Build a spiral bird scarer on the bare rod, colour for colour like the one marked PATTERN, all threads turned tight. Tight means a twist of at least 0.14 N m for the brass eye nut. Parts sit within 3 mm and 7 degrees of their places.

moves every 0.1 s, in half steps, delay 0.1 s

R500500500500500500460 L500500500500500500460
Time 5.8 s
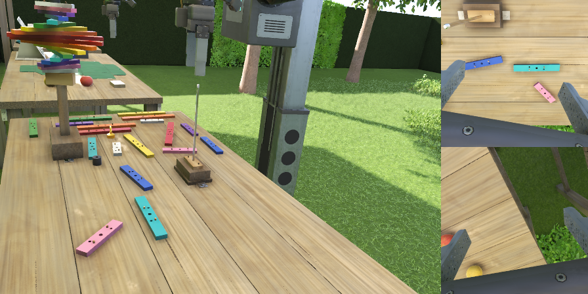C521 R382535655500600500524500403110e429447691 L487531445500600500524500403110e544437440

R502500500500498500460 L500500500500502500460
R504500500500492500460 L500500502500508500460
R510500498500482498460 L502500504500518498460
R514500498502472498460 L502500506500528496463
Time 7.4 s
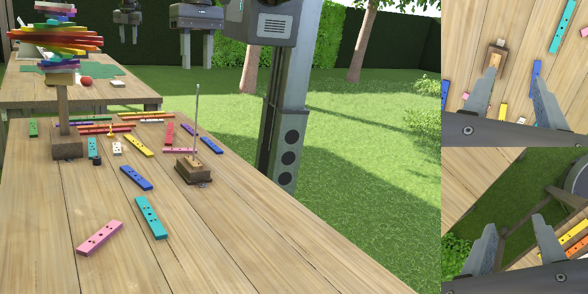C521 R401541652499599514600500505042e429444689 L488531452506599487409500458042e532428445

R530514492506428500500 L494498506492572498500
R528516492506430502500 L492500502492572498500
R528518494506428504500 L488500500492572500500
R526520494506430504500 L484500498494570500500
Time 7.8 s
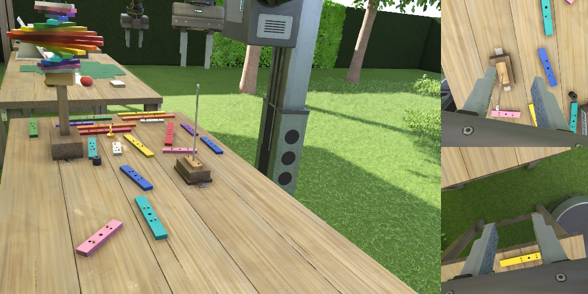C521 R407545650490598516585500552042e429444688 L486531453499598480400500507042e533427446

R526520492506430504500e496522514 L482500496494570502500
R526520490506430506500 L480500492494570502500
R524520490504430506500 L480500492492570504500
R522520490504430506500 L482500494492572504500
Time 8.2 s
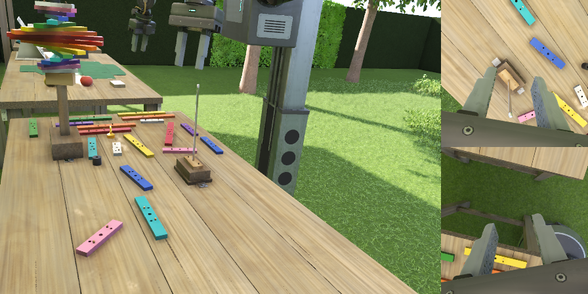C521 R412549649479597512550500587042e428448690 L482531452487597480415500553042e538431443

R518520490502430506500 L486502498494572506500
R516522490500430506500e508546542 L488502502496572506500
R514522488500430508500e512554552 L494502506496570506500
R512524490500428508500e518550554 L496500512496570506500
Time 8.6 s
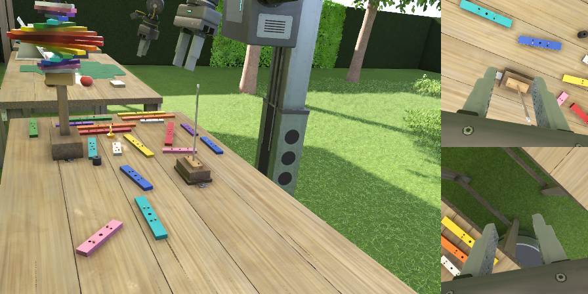C521 R416553646471596501503500600042e429456698 L480531452474596486451500587042e549441439

R512526490498428508500 L498502518496572506500
R514526488498428508500 L502502522498572506500
R518526488496428508500 L508504528498572508500
R524526490496428506500 L512504534500572508500
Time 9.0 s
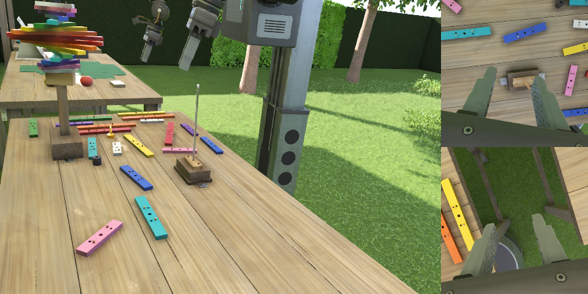C521 R418558644470594485455500589042e435466710 L480532456466594499498500600042e560455436

R530526490494428506500 L514504540500572508500
R536528490494428506500e544540554 L516504544502572506500
R538528490494430506500e542530544 L516504546502568506500
R538526490494436504500 L516504542504564506500
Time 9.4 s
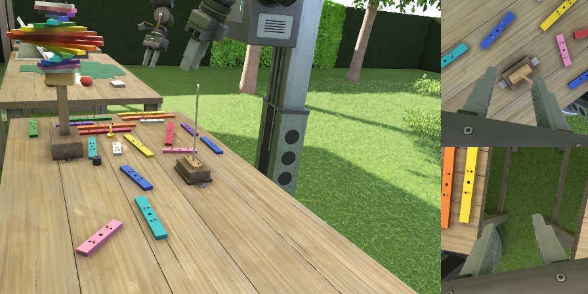C521 R424563642476593470422500562042e442473719 L483532464465592515541500591042e565456437

R532522490494444502500 L516506536504556504500
R528518492494452502500 L514506530504546504500
R520514496496466502500 L510504522502532502500
R514510498498478500500 L506502514502522502500
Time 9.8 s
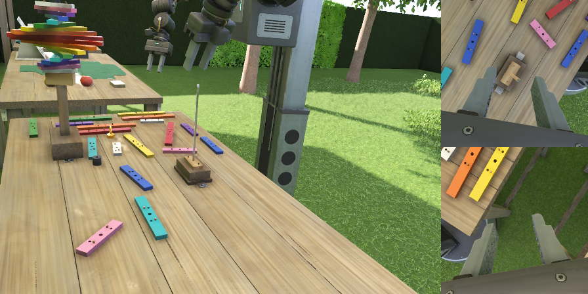C521 R431568640488591460404500528042e448478724 L486534471471591530572500569042e565456437

R506504500498488500500
L500500502500504500500
R500500500
hold
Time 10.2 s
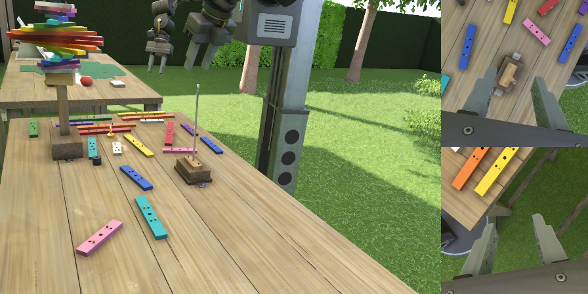C521 R432568640491590458403500522042e448479725 L486534472472591532576500566042e565457437

hold
B500500499
B500500491
B500500476
R500500502 B500500460
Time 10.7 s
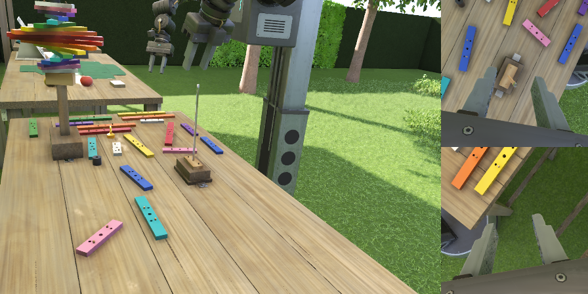C521 R433568644489590459403500525042e452479727 L483534473473591533577500563042e560457436

L498500504 B500500448
B500500439
R502500504 L498500502 B500500432
B500500429
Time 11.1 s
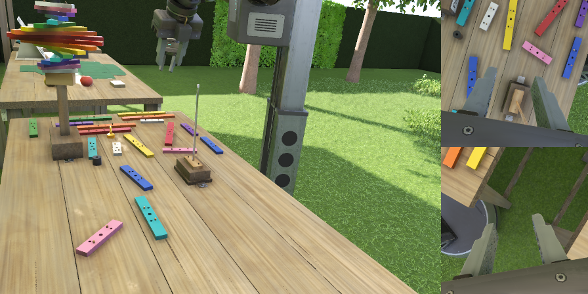C521 R444568663482590461409500542042e478479742 L462534486479591537587500549042e531457435

L500500500 B500500430
L500498502500502500500 B500500435
B500500443
R498500498 L502500500 B500500455
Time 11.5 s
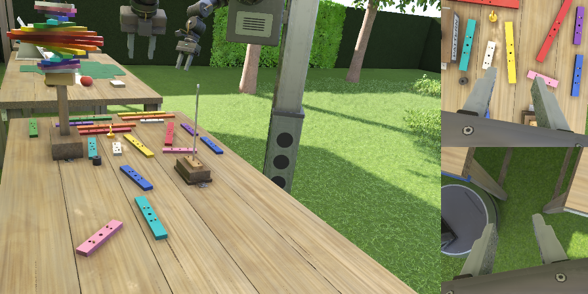C521 R460568681475590466420500560042e509479752 L442534505488591540596500529042e500458441

B500500469
L502500496 B500500484
L502500494500498500500 B497500495
R498500498 B489500501
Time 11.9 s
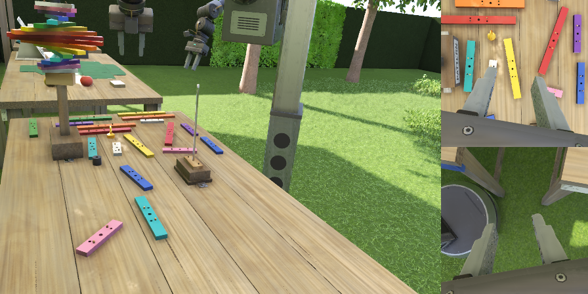C521 R465569686473590467423500564042e519479753 L437534511490591541597500524042e491457443

B479500501
B468500501
B458500500
B450500500
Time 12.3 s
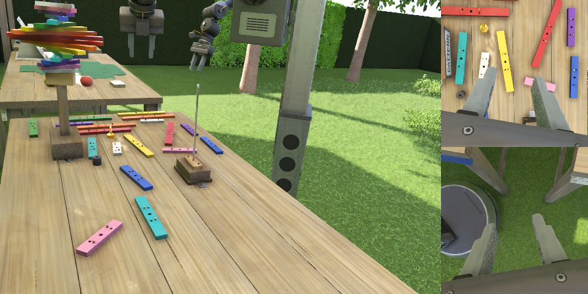C521 R477569683473590467423500564042e531479750 L450534508490591541597500524042e504457440

B443500500
B438500500
B436500499
B434500499
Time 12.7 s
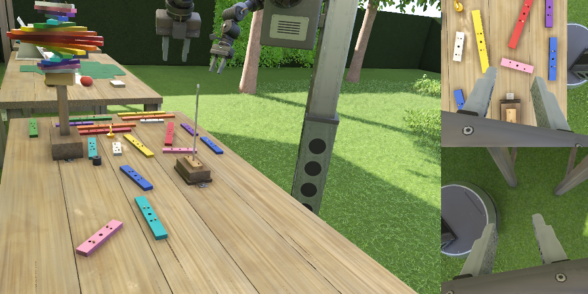C521 R504569677473590467423500564042e557479744 L476534502490591541597500524042e530457434

B434500500
B436500500
R500500500 L498500500 B440500499
B447500499
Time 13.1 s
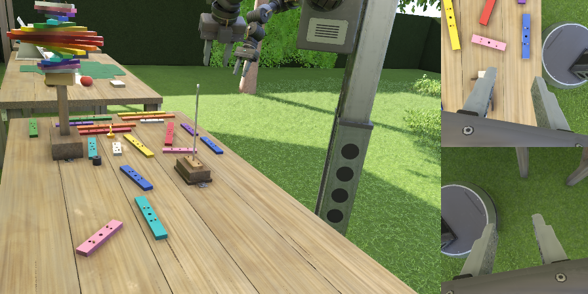C521 R532568670472590467423500564042e584479738 L504533495490591541597500524042e557457428

B453500500
B462500500
B471500500
B481500500
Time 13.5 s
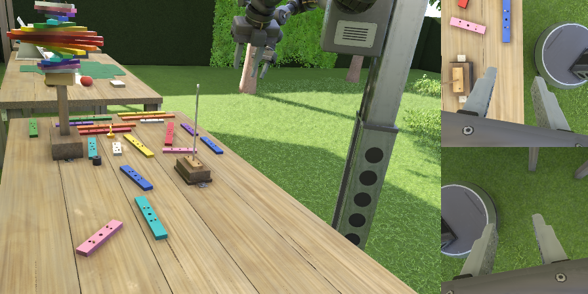C521 R549568666472590467424500564042e602479734 L521533491490591541597500524042e574457424

hold
B500500504
B506500513
B510500524
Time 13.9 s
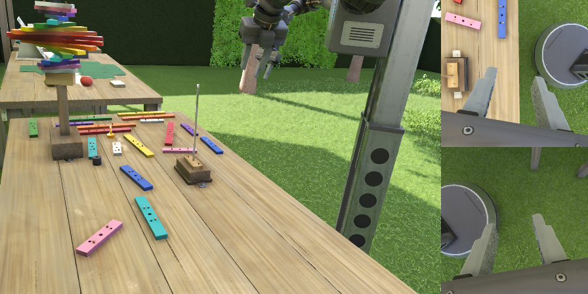C521 R549568666473590467423500564042e603479733 L523534490489591541597500525042e576457424

R498498498 B515500534
L502500496 B518501543
B522501552
R496502498 L498502498 B525501559
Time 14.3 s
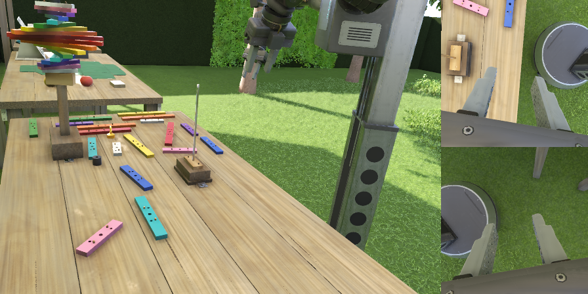C521 R530568656477590464415500553042e573479730 L527533478484591539593500538042e590457419

B528502565
B530502571
B532502575
B533502577
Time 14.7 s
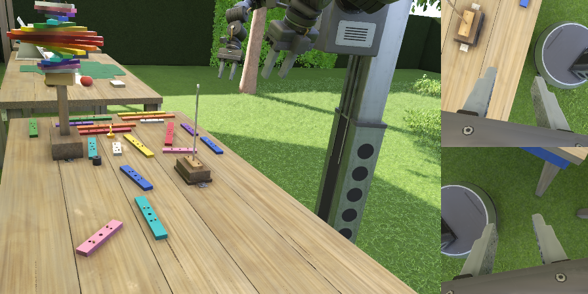C521 R501568635486590460406500534042e528479716 L536534461476591534583500556042e610457417

L500500498 B533503578
B534503579
B534503578
B533502574
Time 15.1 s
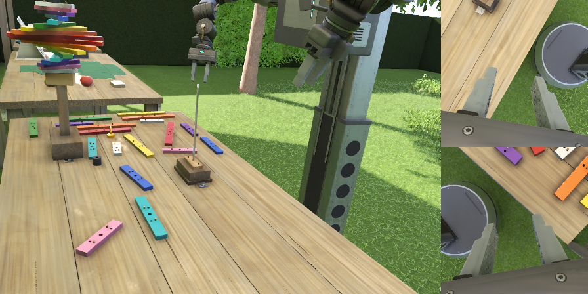C521 R476569604496590457401500510042e482479689 L552534443469591528567500575042e634456419

B531502571
B529502568
B526502563
B524502555
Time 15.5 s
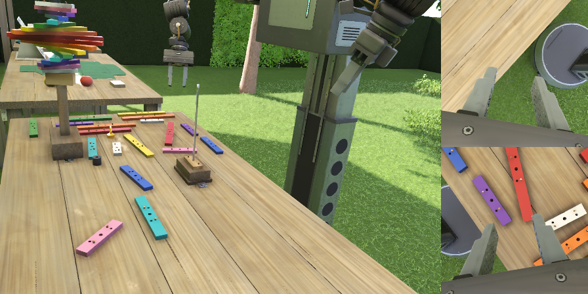C521 R460569573505590458401500489042e448479658 L568534432464591521550500587042e653456425

B520501546
L500500502 B516501537
B512501529
R502498504 L500498504 B508501520
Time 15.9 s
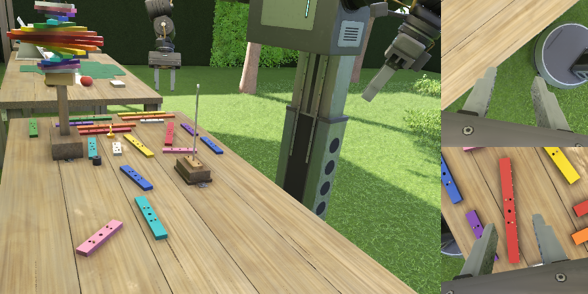C521 R454569554510590459403500477042e432479637 L577534427461591516539500592042e664457430

R502498504 B504501510
L500498502
R500500504
hold
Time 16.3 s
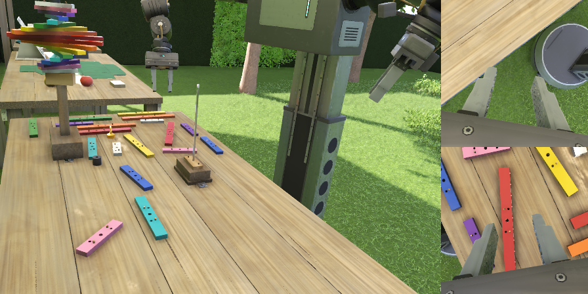C521 R454568552510590459403500476042e430479634 L579534426461591516537500593042e665457431

hold
hold
R500502500 L500502500 B500500500
R500512500e500512500 L500512500e500512500
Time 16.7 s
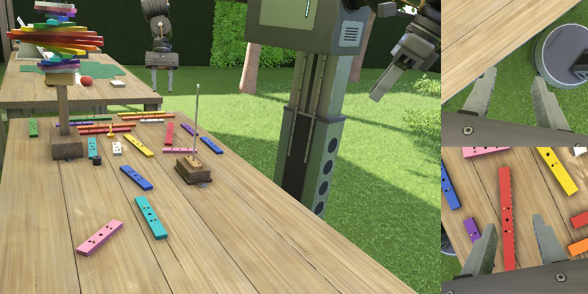C521 R453569552510590459403500476042e430479635 L579534426461591516537500593042e665457431

R500530500e500530500 L500530500e500530500
R500546500e500546500 L500546500e500544500
R500554500e500550500 L500554500e500550500
R500554500e500550500 L500554500e500552500
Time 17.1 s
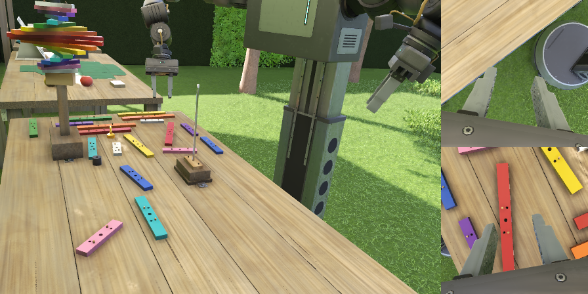C521 R453575552510590459403500476042e430484634 L579540426461591516537500593042e665462431

R500546500e500548500 L500546500e500548500
R500530500e500536502 L500530500e502536502
hold
hold
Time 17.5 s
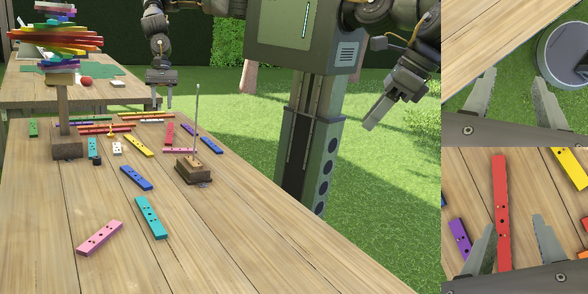C521 R453583552510590459403500476042e430493634 L579549426461591516537500593042e665471431

hold
hold
hold
R496500494498500500500
R488500484
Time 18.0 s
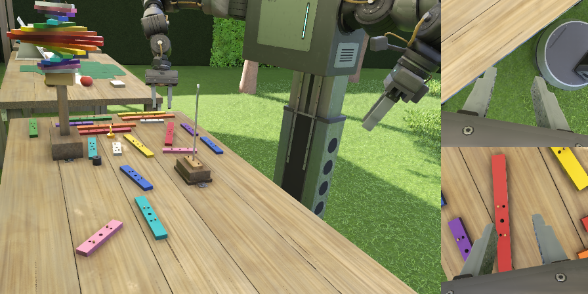C521 R453583552510590459403500476042e430494634 L579548426461591516537500593042e665472431

R478500470494498498500
R468500454492496498500
R454502434488496496500
R444502418484496496500
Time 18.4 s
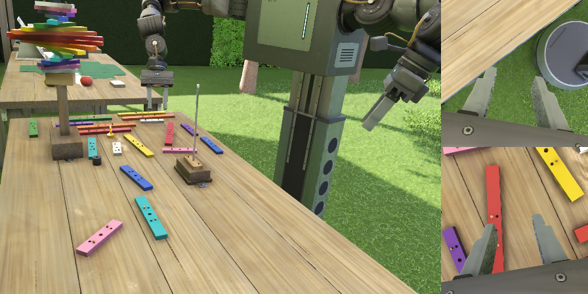C521 R448583545512588455403500474042e428494630 L579548427461591516537500593042e665472431

R435508406482496496500
R429514398480496496500e482518430
R431522400480496494500
R440526414482496496500
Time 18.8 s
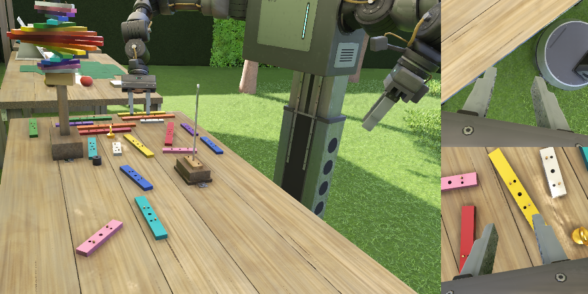C521 R435585526517582445404500471042e425498617 L579548427461591515537500593042e665472431

R452530432484496496500
R464530450488498498500
R476526470492498498500
R486518482
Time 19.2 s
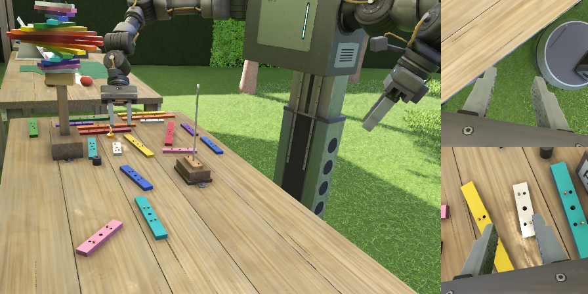C521 R426591513521576438405500469042e424505607 L579549426461591516537500593042e665472431

hold
hold
R500500500
hold
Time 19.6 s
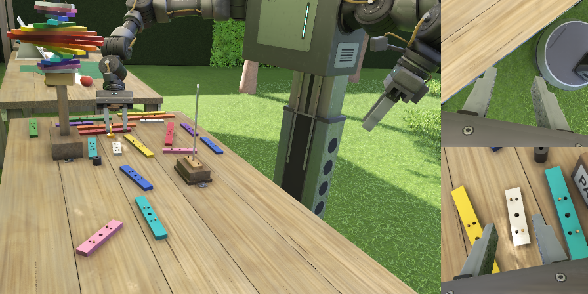C521 R425593511521575437405500468042e424506606 L579549426461591516537500593042e665472431

R500500500498500500500
hold
hold
hold
R500518500
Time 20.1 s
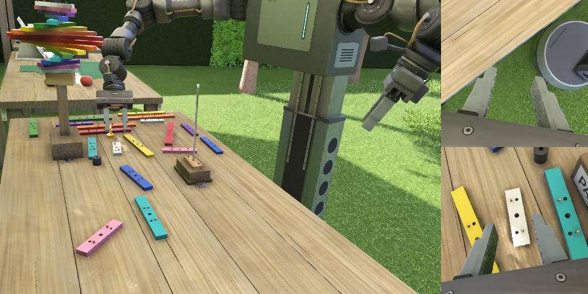C521 R425593511521574436405500468042e424506606 L579549426461591516537500593042e665472431

R498536500
R498546500
R498542500500502500500
R500534502
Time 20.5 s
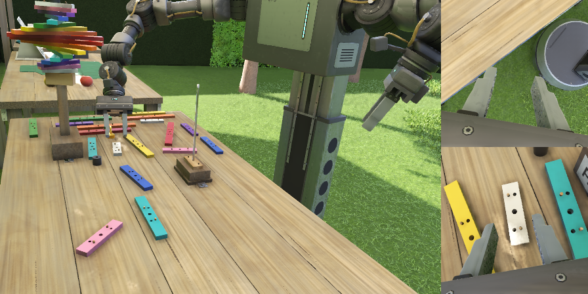C521 R425600511521574436405500468042e425511604 L579549426461591516537500593042e665472431

R500524502
R502514500
hold
R500502500
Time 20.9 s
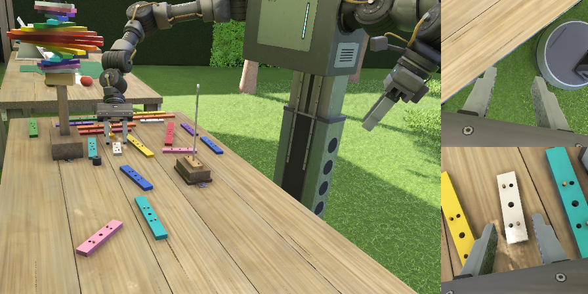C521 R425604511521574436405500469042e425513603 L579549426461591516537500593042e665472431

hold
R500500500500500500460
R500500500500500500460
R500500500500500500460
R500500500500500500465
